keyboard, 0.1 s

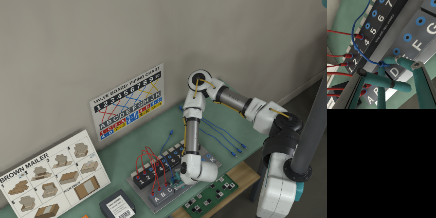R 16 1489 920, -44 80 40, 54 59 -60, 38, tips 0 54 154, 11 6 202, -9 5 202. Base. Camera 1565, -1 74 67, 100 2 0

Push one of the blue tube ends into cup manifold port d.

> z2 index -2 -2 -2 middle 2 -1 -2
